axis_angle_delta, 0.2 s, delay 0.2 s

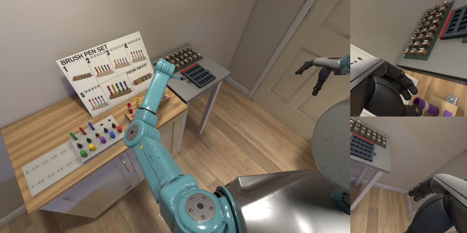R 484 -296 302, 0 0 -100, 100 0 0, 96, tips 15 -12 123, 21 106 124, 4 106 125. L 680 275 119, 3 5 -100, -100 -8 -4, 18, tips 15 -30 124, 24 -63 125, 7 -64 126. Base. Camera 53 309 742, 56 -11 -82, -10 -99 6

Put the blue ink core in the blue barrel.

left position: -0.8 1.5 0.7; gripper: 1.9; thumb: 0.0 0.0 0.0; index: 0.0 0.0 0.0; middle: 0.0 0.0 0.0
base: 0.0 0.0 0.0
